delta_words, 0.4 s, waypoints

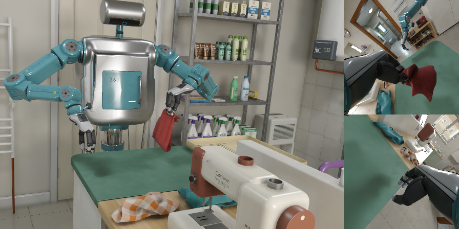R -305 460 1366, 0 100 0, 67 0 -74, 36, tips 15 22 124, 21 72 126, 4 72 126. L 20 327 1540, -15 98 -12, 74 20 64, 0, tips 15 -39 125, 21 -53 126, 5 -49 126. Base. Camera 1417, 2 21 98, 100 -7 0

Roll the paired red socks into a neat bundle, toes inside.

R away 1 tipaway 0 close 1t500500500i500501500m500500500 L left 20 down 20 near 40 tipnear 1 tipleft 1t504464481i498523489m500512493 B500500500
